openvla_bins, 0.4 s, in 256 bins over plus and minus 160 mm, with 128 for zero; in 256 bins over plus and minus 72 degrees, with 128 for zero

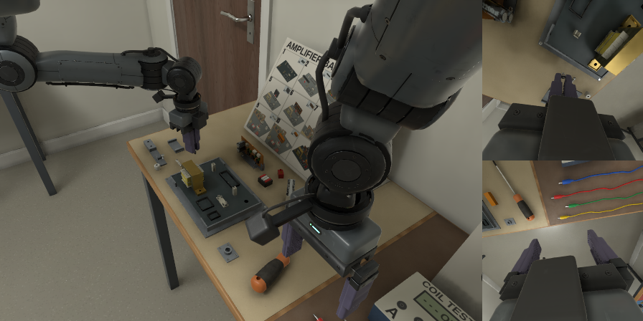R 100 147 454, 0 78 63, 55 53 -65, 94. L -133 -39 954, 0 78 63, -60 51 -62, 8. Base. Camera 630, 0 -78 -63

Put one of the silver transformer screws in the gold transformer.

128 128 128 128 128 128 255 118 147 107 128 146 143 16 128 128 128
